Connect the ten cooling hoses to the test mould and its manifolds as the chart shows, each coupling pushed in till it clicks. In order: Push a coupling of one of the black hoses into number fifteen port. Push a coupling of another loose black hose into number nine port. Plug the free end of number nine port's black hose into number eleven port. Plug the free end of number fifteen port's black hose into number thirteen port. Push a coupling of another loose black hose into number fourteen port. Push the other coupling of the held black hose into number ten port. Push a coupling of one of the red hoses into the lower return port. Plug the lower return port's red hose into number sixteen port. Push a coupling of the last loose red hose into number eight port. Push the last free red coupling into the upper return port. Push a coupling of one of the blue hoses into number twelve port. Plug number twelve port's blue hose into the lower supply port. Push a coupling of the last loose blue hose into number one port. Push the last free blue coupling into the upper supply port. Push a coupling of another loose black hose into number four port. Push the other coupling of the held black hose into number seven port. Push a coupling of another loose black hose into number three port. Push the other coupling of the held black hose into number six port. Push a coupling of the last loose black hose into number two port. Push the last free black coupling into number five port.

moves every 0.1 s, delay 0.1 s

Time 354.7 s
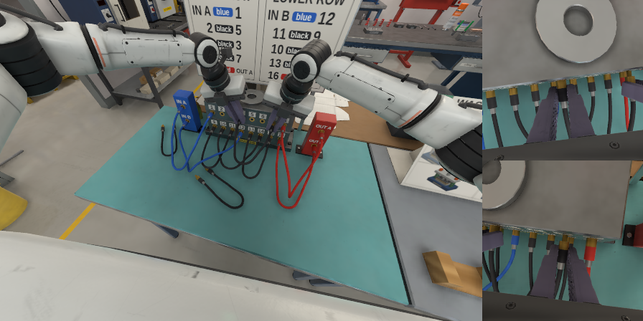C552 R533600362488594533594521472015e593545287 L505600372532592521593474473015e426524311 E510552

R501500503
R501500503
R501499503
R501499504
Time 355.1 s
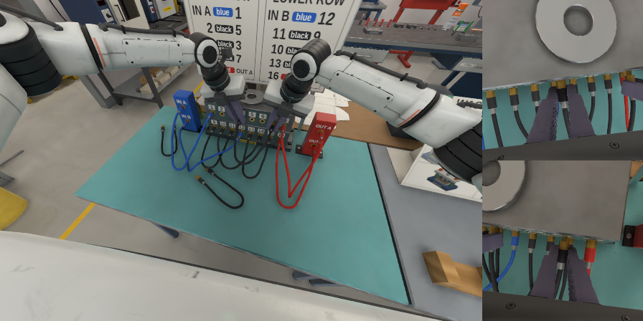C552 R533600363488594533594521472015e593545287 L505600372532592521593474473015e426524311 E510552

R502500505
hold
R502500505
R502500506
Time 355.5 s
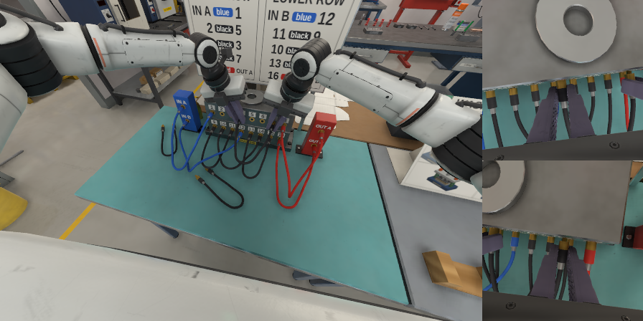C552 R533600364488594532594521472015e592545288 L505600373532592521593474473015e426524311 E510552

R502500506
R502500506
R503500507
R503500508
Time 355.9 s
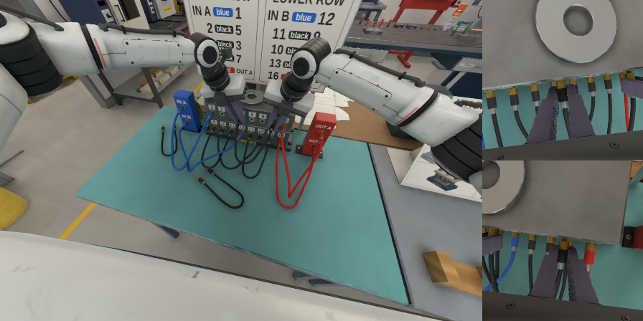C552 R533600364488594532594521472015e592545288 L505600373532592522593474473015e426524312 E510552

R503500509
R503500509
R503500508 L498500497
hold
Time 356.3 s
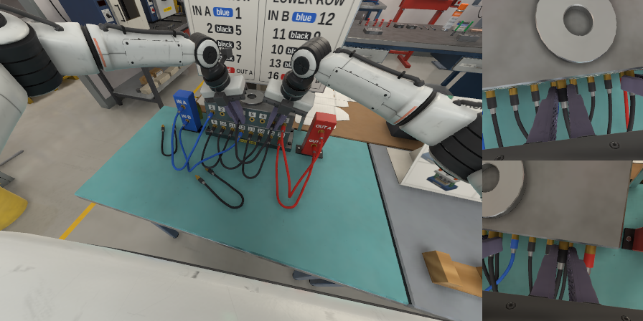C552 R534600365488594532594521472015e591545288 L505600373532592522593474473015e426524312 E510552

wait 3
R501500504
R500500500
R499500498
R499499497
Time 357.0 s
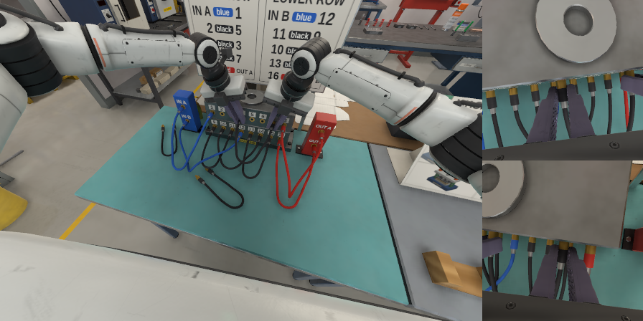C552 R534600365489594533594521472015e592545287 L505600372532592521593474473015e426524311 E510552

hold
R499499497
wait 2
R499499498500500500515 L499500499499500500514
R500500499500500500510 L499500500499500500510
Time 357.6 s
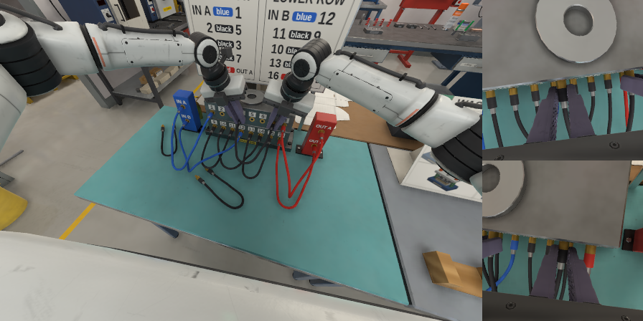C552 R534600365489593534594521472015e592546287 L505600372532592521593474472015e426524311 E510552

hold
hold
hold
L501500500
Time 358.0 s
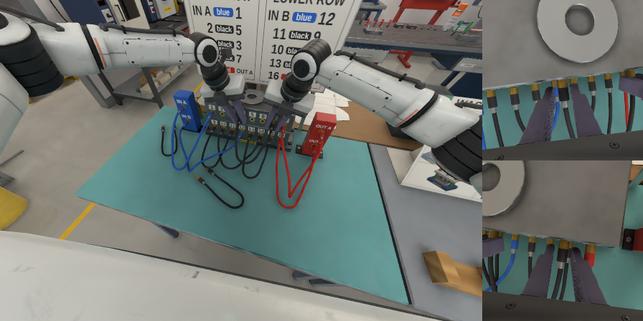C552 R534600365489593534594521472025e592546287 L505600372532593520593474473025e426524312 E510552

hold
hold
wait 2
R501496500e502494500 L498497499
R501492498 L496492497
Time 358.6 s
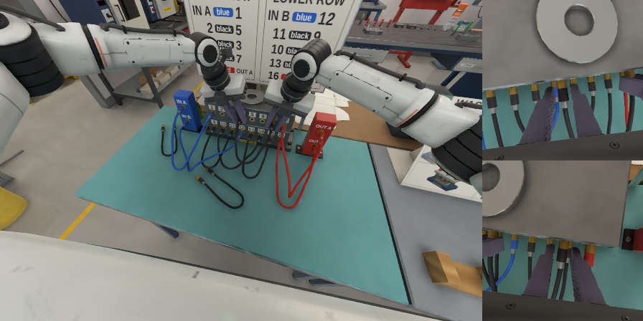C552 R534599364489594534594521472025e593545287 L505600372532593520593474473025e426524311 E510552

R501486495 L493484494500499501500e492488495
R502482492 L490479492501498501500
R504481488499499499500 L487480487501496502500
R505483483 L484483481500492504500
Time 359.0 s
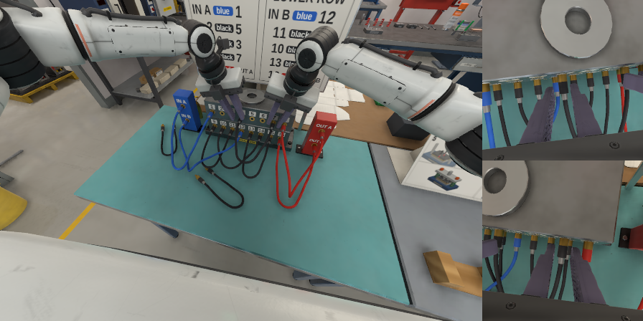C552 R535593362489593534594521472025e595540287 L501592370530593522594475475025e421518309 E510552

R507486479499499498500 L481488476501489506500
R509490476500498498500 L480493472501488507500e489477488
R510493473499498498500 L481498471500486507500
R510496471498498497500 L483500473500485506504
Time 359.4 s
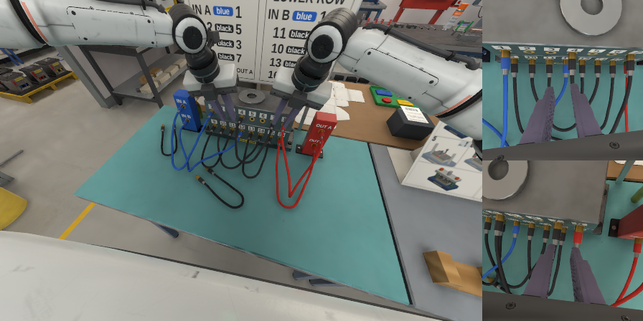C552 R538587352490594533595519474025e603539283 L493588359518594528598484491025e416509304 E510552

R509498471499498497500 L485505474499484505500
R509498471499497497500 L486507475499484503500
R509500471498497498500 L488509476499484503500e504490496
R508502471499497498500 L489509478499483503500
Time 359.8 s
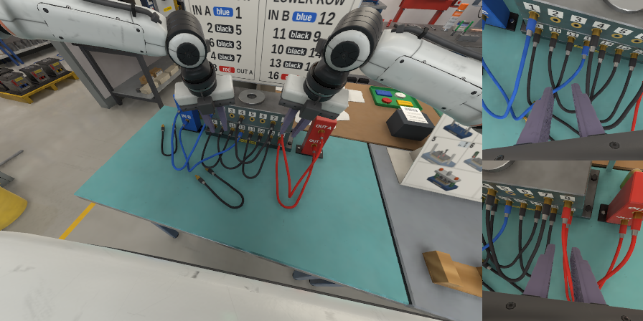C552 R542586339493595532596514478025e610539278 L486590347505595530598490515029e416504301 E510552

R506504471499497498500 L490510478499483503500
R505504471499497497500 L490510477499483502500
R505505471499497497500 L490510477499483502500
R506506470499497498500e512498489 L490510477498483503500
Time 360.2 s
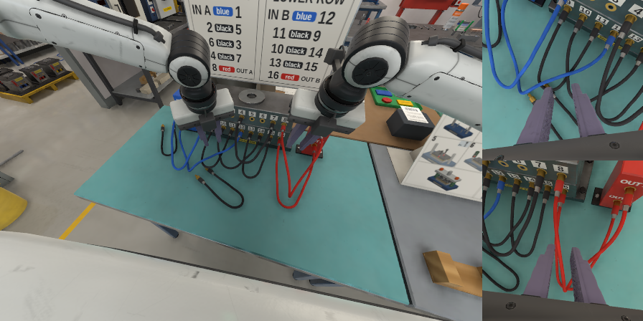C552 R545587327495595531598511482025e615539274 L482594337494595529592494540029e419502301 E510552

R506505471498497498500 L490510477498483503500
R506504473499497498500 L490510477498483502500
R503507474499497498500 L490511478498484502500e508498501
R500509475499496498500 L491512481499485502504
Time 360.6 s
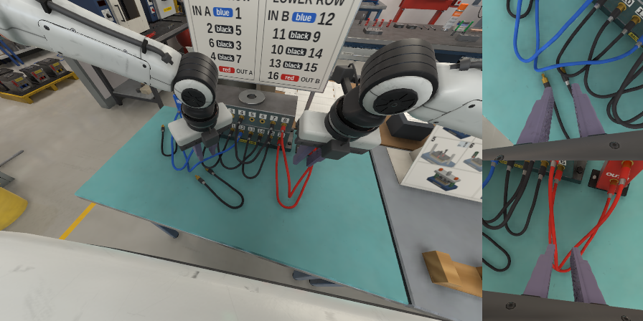C552 R547590314497595530599508487025e620540270 L477599327483596524578498562029e422501302 E510552

R495512478499496498500 L492516487499488501500
R491515481499497499500 L491523493498492500500
R487518483499497499500 L490529499499496500500e496523510
R485520485500496499500 L491533504500498500497e492534512
